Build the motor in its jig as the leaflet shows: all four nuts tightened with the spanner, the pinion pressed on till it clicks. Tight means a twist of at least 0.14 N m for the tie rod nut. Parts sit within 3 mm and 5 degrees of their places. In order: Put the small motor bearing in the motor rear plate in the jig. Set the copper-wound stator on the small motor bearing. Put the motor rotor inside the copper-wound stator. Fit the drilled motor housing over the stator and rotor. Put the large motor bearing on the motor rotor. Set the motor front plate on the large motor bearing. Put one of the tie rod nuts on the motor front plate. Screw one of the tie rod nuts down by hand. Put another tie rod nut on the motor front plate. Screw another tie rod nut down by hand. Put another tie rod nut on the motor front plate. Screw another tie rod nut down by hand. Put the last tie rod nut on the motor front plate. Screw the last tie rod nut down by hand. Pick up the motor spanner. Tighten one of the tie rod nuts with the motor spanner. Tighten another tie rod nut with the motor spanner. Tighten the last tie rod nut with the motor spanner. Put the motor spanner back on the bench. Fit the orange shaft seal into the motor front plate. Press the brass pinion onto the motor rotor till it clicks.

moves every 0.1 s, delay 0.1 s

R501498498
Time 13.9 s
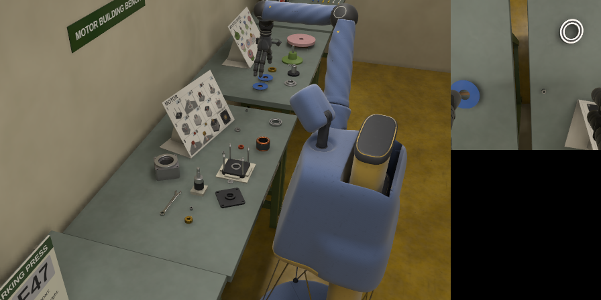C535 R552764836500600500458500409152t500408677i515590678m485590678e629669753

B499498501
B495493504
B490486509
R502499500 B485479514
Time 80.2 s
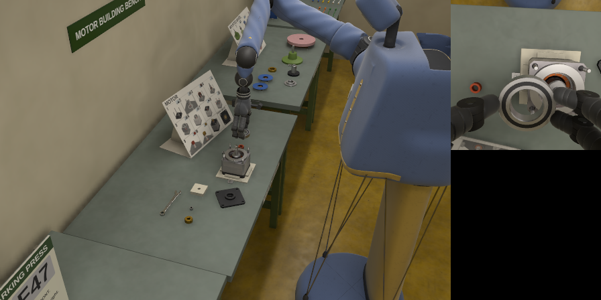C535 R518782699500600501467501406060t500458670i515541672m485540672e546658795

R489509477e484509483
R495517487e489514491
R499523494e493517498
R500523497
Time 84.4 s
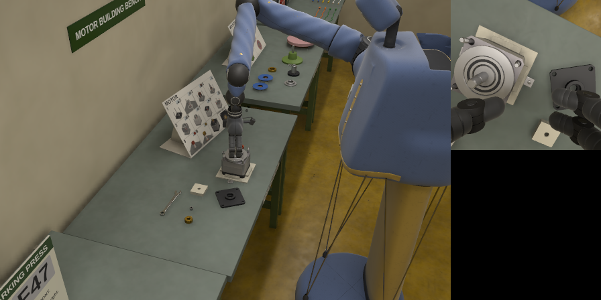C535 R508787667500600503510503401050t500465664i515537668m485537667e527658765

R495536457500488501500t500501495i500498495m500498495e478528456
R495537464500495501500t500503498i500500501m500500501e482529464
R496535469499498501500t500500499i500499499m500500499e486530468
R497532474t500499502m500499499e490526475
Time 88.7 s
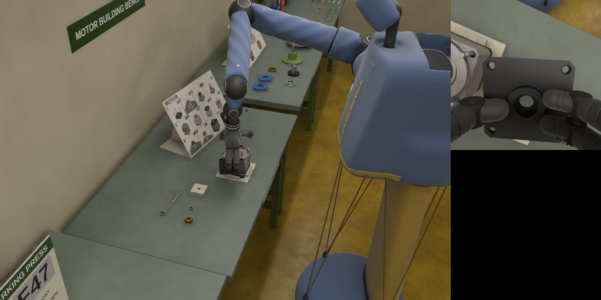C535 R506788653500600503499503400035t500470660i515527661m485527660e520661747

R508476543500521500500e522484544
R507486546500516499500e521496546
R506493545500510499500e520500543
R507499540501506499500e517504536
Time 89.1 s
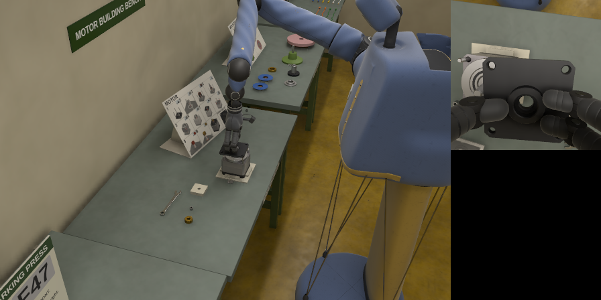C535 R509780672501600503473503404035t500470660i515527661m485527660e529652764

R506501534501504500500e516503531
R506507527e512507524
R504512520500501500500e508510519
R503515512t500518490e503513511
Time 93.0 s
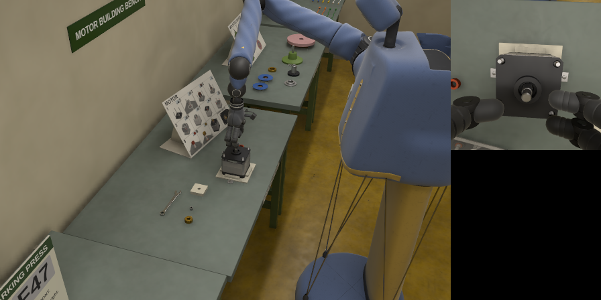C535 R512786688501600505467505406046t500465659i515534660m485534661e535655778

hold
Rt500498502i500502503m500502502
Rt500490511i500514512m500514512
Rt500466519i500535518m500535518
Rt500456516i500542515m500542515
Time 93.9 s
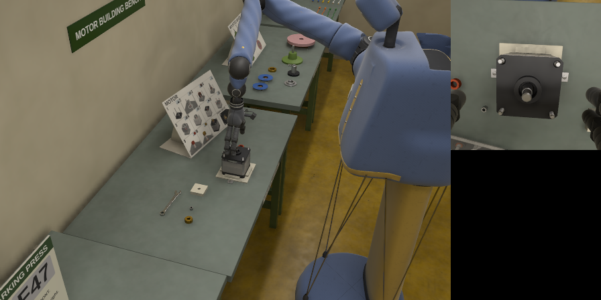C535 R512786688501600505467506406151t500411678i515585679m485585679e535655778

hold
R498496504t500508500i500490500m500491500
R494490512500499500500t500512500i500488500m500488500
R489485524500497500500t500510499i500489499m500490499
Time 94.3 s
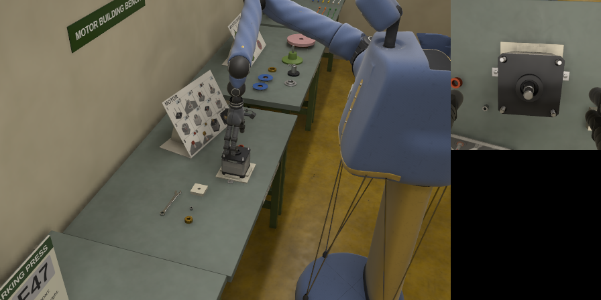C535 R511785690501600506467506406148t500414678i515584679m485584679e536654779

R485483535500496500500t500508499i500490499m500491499
R480482544500496500500t500506500i500489500m500490500e526491531
R477479550500495500500t500506500i500488500m500489500e529489531
R476478552500494500500t500507500i500488500m500489500e529491530
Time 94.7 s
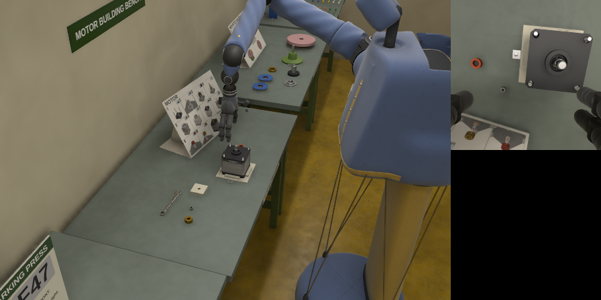C535 R503778706501600505473505404123t500425677i515570678m485571678e545651790

R475478553501494500500t500507500i500488500m500489500e527493527
R475478553501495500500t500508500i500488500m500489500e525494523
R475478553501495500500t500508500i500488500m500489500e524494521
R475478553500494501500t500509500i500488500m500488500e522494518
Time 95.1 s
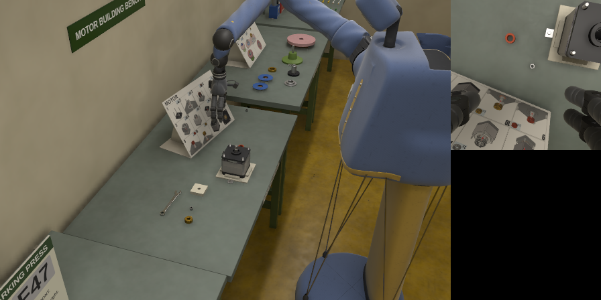C535 R492769730501600504481504402100t500434677i515555678m485558678e557647802

R475477553501494501500t500509500i500488500m500488500
R475477553501495501500t500509500i500488500m500488500
R475478553501495500500t500509500i500488500m500488500
R475479554501494500500t500509500i500488500m500488500e510495505
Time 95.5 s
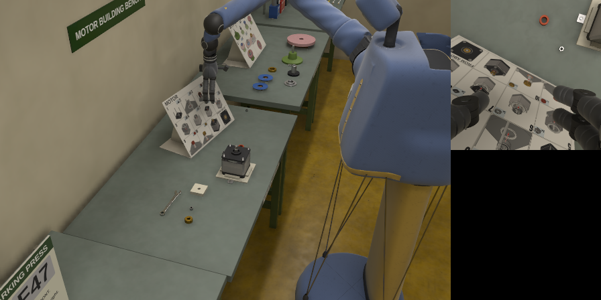C535 R481760753500600503489503401075t500445677i515540678m485543678e566644809

R475479553501494501500t500511500i500488500m500488500e507493502
R475479553501493501500t500512500i500488500m500487500e503495500
R474482554501491501500t500512500i500488500m500487500e499498498
R474487556501488500500t500513500i500489500m500487500e494500495
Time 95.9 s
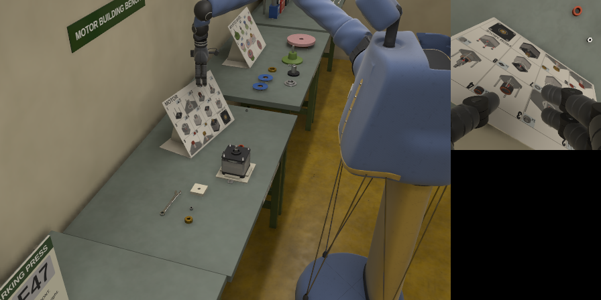C535 R470752777500600503500503400046t500458677i515526678m485528678e570642811

R474492556500486500500t500513500i500495500m500494500e490502493
R474496555500485501500t500513500i500496500m500494500e486504491
R476498552501485501500t500513500e483506489
R479503543501487501500t500504499i500496499m500495499e481508488
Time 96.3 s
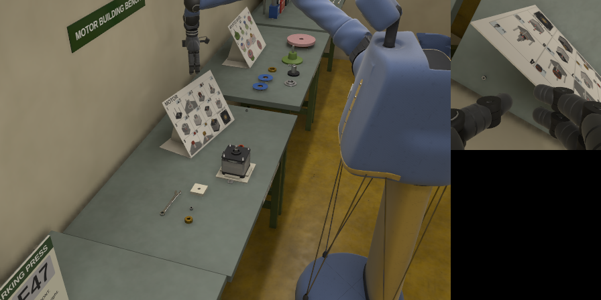C535 R459750801500600501520501402022t500474677i515518678m485519679e568642809

R483511533501490501500t500510496i500491497m500490497e481513490
R487525527501492501500t500504499i500498499m500498499
R489540524501492501500t500510497i500495498m500495498
R490551522501493500500t500499502i500505502m500505502
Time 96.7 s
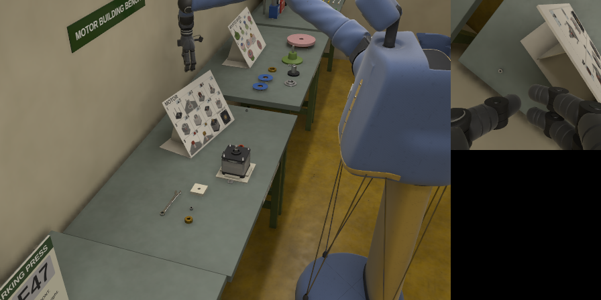C535 R451757816500600500535500406007t500483675i515512676m485512677e561646805

R490556521501493500500i500504502
R490558520501494501500m500505501
R491558519501494501500m500502500e479542492
R492554517501494501500i500501500e480546492
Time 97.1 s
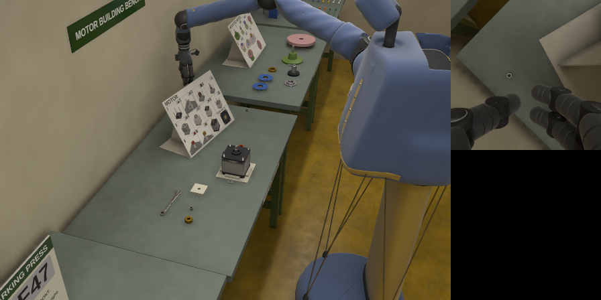C535 R447781826501600500544500410011t500482677i515516678m485516678e553661803

R493549515500495501500e481555493
R494545513500496501500e483558493
R495540511501496501500e484554490
R496535508501497501500e483548487
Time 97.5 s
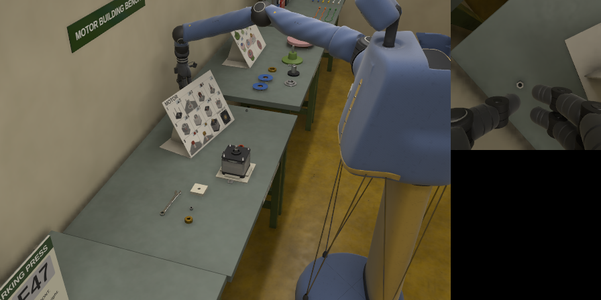C535 R443802834501600500551499414012t500482677i515516678m485517678e546680801

R499529506500498501500e486541485
R500522503e488531486
R501518501e490525487
R501511499501499500500
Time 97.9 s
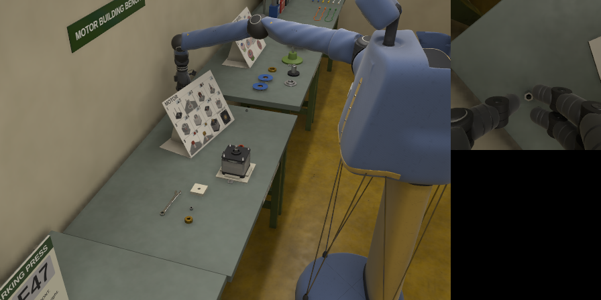C535 R442814836500600499553499415012t500482677i515517678m485517678e542694798

hold
hold
hold
hold
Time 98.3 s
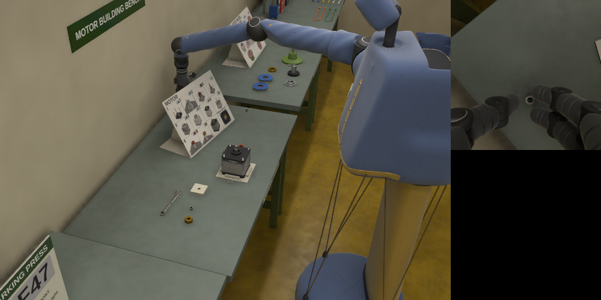C535 R442816837501600500554500416012t500482677i515517678m485517678e541696796

R500503496
R498508493
R499511493
R501509497
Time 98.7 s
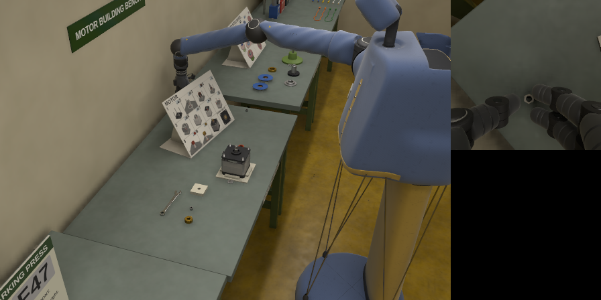C535 R441819835501600500554500416012t500482677i515517678m485517678e540698795

R503507499500500501500
R503505498
R503502498
hold
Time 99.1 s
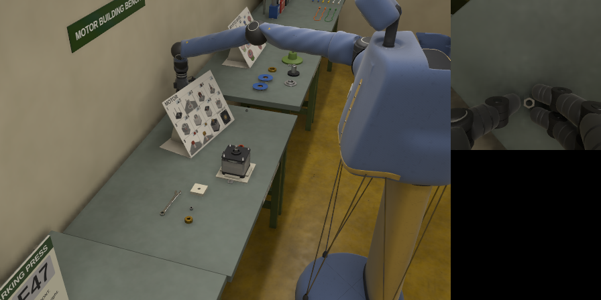C535 R441823835500600500554500416012t500482677i515517678m485517678e540701795

hold
Rt500504500i500496500m500496500
Rt500505500i500495500m500495500
Rt500505500i500495500m500495500
Rt500505500i500495500m500495500
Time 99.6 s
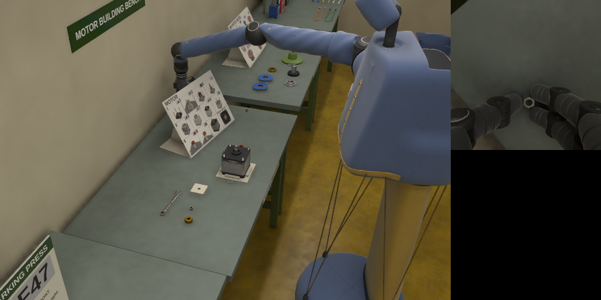C535 R440823835500600500554500416006t500485677i515514678m485514678e540701795

Rt500505500i500495500m500495500
Rt500501500i500499500m500499500
Rt500502499i500498499m500499499
hold
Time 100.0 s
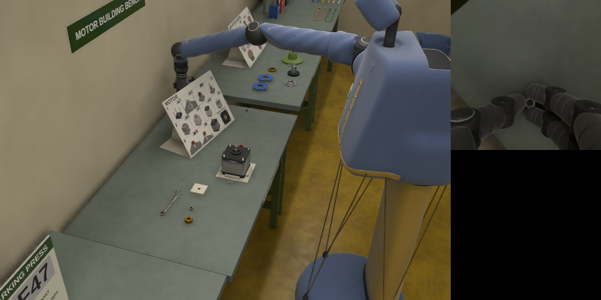C535 R440823835500600500554500416000t500488677i515510679m485510679e540701795

Rt500504499i500496499m500497499
Ri500497499
hold
hold
R503492498
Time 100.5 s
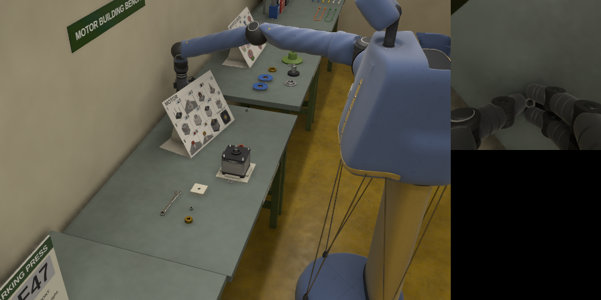C535 R440823835500600500554500416000t500489677i515510679m485510678e540701795

R504485497500499500500
R505477495500497500500
R507473492500495500500
R507466488500493500500
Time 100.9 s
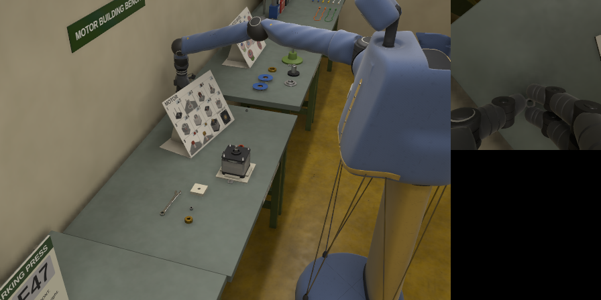C535 R441816834500600500556500417000t500489677i515510679m485510678e542696797

R508461486500491500500
R509455484500489499500
R510449482500487499500
R510444479500486499500
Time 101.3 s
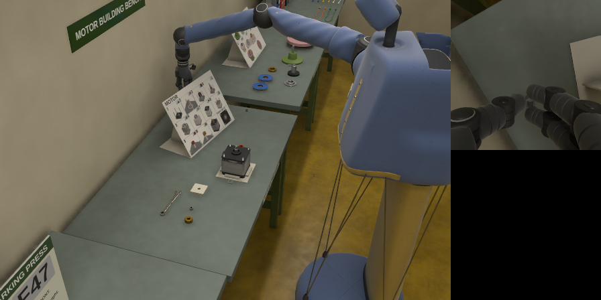C535 R444800828499600501568501426000t500489677i515510679m485510678e548683804

R512441478499485499500
R512439477499484499500e510463500
R512438477500483499500e509461497
R513440474500482499500
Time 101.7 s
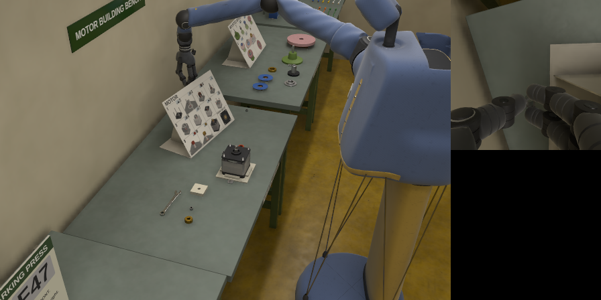C535 R449775820499600501582501443000t500489677i515510679m485510678e556666809

R514443471499480499500
R517451466499476499500
R520461461500472499500
R524475452500466499500e510477498
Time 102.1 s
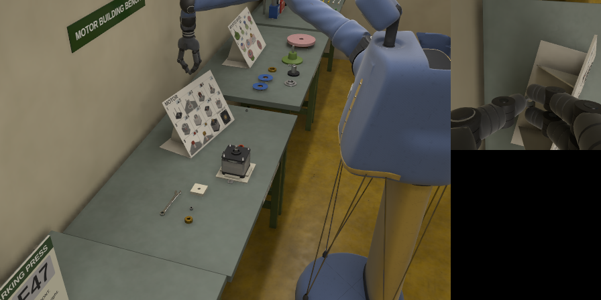C535 R454755809499600500595501468000t500489677i515510679m485510678e564650810

R527487445500460498500
R529499442500458499500
R529508442500458499500
R528517444499459499500
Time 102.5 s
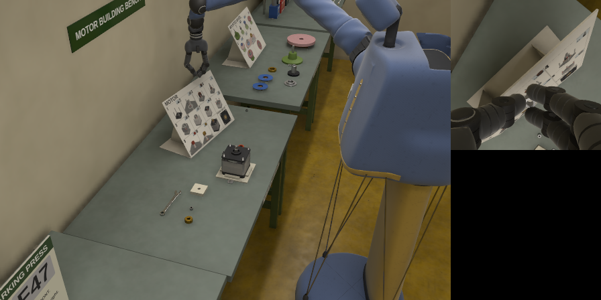C535 R466750785499600501596500530000t500489677i515510679m485510678e571641811

R527522445499460499500e496500497
R527526446499461499500e493500495
R527527445499461499500
R527527446499461499500
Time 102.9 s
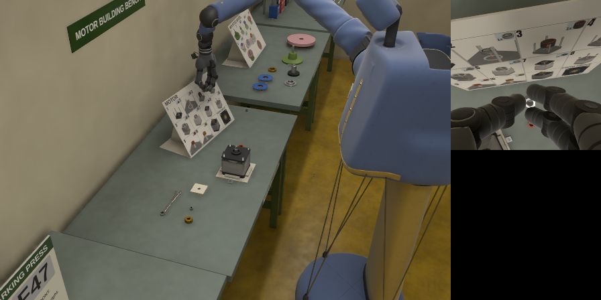C535 R478760762500600501563499578000t500489677i515510679m485510678e570639810

R526527447499461499500e486519498
R526528447499462500500e483522497
R526528448499462500500
R525525449499463500500
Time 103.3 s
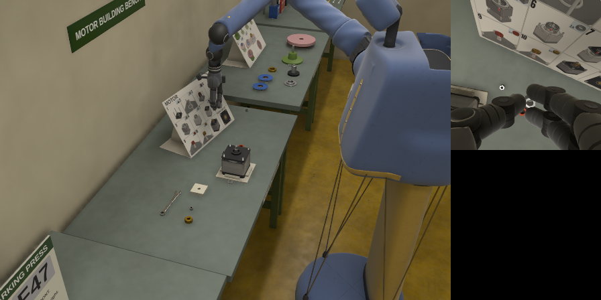C535 R489772740500600501511499599000t500489677i515510679m485510678e564644807

R525524452499465500500
R522522456499469500500
R520520461499472500500e480505480
R517517466500476499500
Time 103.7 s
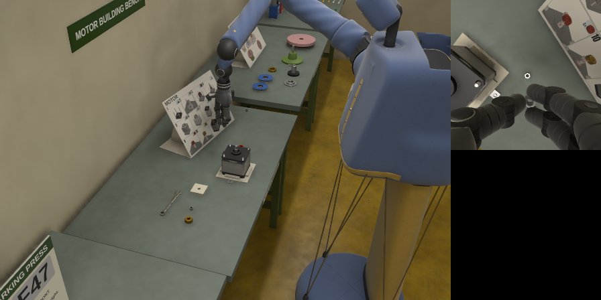C535 R497782722500600501466499594000t500489677i515510679m485510678e555646800

R516514470500478500500
R513512474499481500500
R512511479499485500500
R509509484499489500500
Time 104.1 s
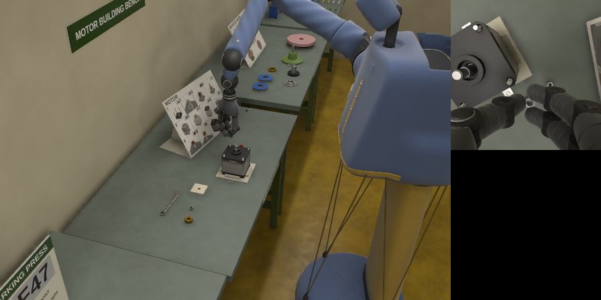C535 R504789709500600501435500576000t500489677i515510679m485510678e548647792

R506507489500492500500
R503504493
hold
hold
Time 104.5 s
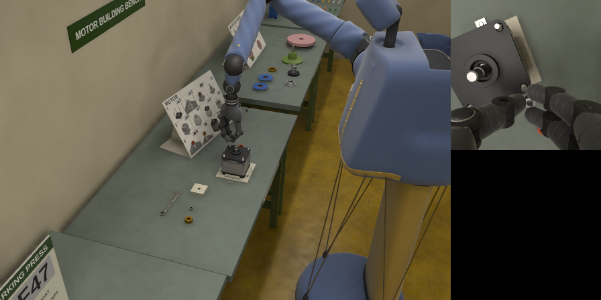C535 R506792705500600501428500570000t500489677i515510679m485510678e544649788

hold
R501499498499499500500
R501499495499496499500
R501499494499494498500
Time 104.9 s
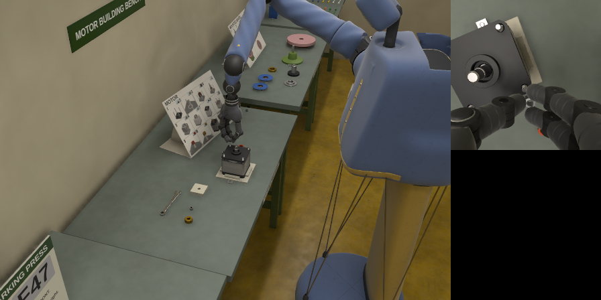C535 R506792705500600500427500569000t500489677i515510679m485510678e544649789

R500499493499493498500
R500499493499492497500
R500500495499494498500
R500501498
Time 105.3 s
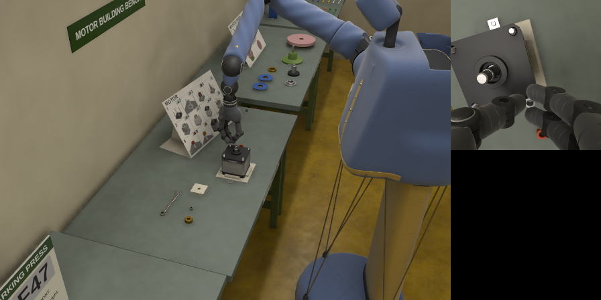C535 R506793702504600499420504560000t500489677i515510679m485510678e543649787

R501502500
R501502499
R501502499
R501503499
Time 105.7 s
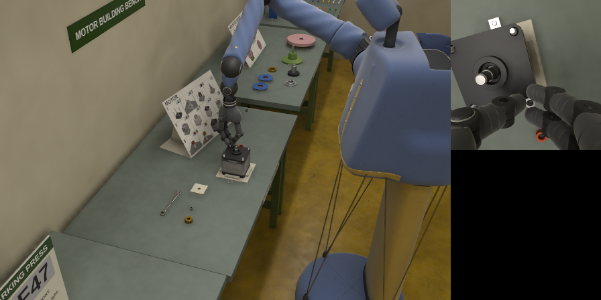C535 R506794702504600498420505560000t500489677i515510678m485510678e543650787

R501503499
R501503499
R501502499
hold
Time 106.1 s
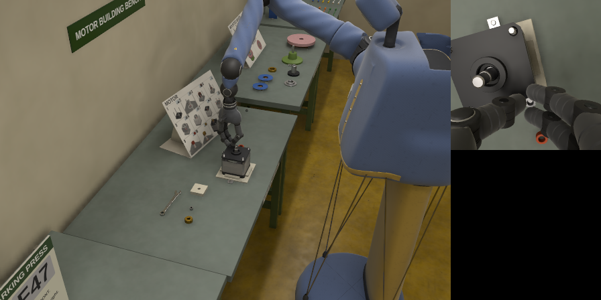C535 R506796702504600498420505560000t500489677i515510678m485509678e542652787

R501499499
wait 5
R501499499501501500500
R501500499502507502500t500504498i500496498m500497499
R501501499502515504500t500505498
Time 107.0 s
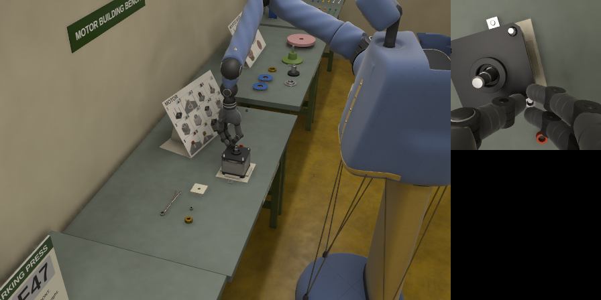C535 R506796702504600499421504561000t500489677i515510678m485509678e542652786

R501501498502528503500
R500501498501541501500
R499500499500548501500e500512505
R499500500500550501500
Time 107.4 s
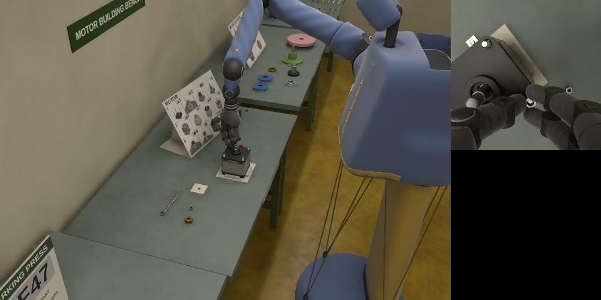C535 R506796701501600500457500590000t500489677i515509678m485508678e541655787

R499500499500550500500
R499500500500551500500e500513506
R499500500500551500500
R499500501500550500500
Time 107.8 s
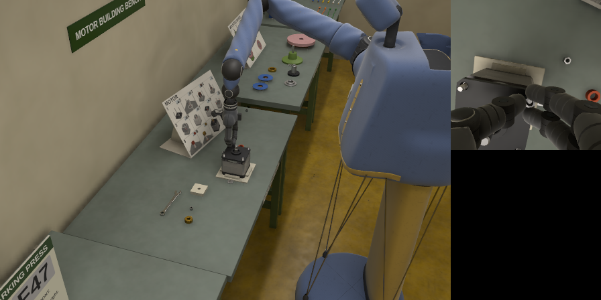C535 R505796701500600500529500596000t500489677i515509678m485507677e541659789

R499500501500550500500e501511506
R500500501500551500500
R500500502501551500500
R500500502500550500500e501511504
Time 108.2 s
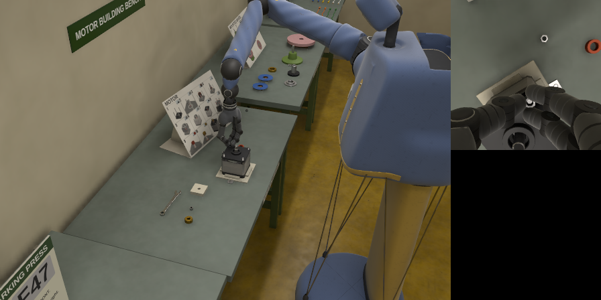C535 R504796702500600500586500551000t500489677i515509678m485507677e542663792

R501500502500550500500
R502500503500551500500
R502500502500551499500e502512506
R502500502500550499500
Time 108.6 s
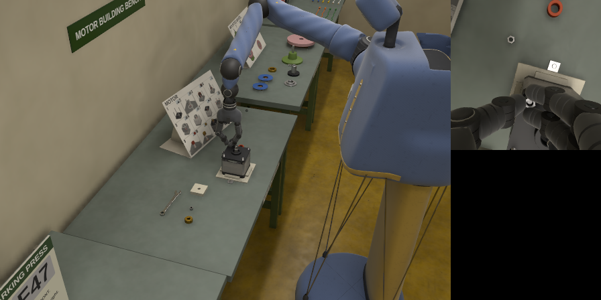C535 R504796703500600500598500479000t500489677i515509678m485507677e542667794

R503500502501550500500
R503499502501550500500e501510504
R504500501500549500500
R504500501500548500500
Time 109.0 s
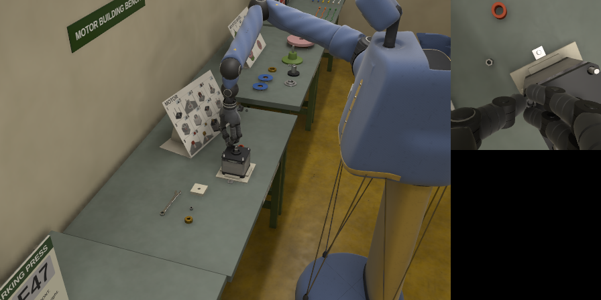C535 R504796704500600500559500419000t500490677i515509678m485508678e543671796

R504500500500548500500e502509505
R504500499500548500500e501507503
R504499499500549500500e502509505
R504499499500549499500e502510505
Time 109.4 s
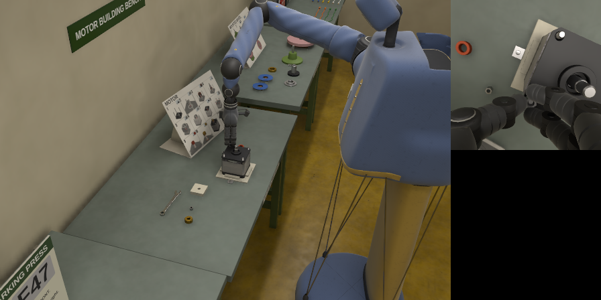C535 R505796704500600500492500400000t500490677i515509678m485508678e543674797

R503500498500548499500e501511504
R503499498500548500500
R503499497500548500500e501509503
R502500497500548500500
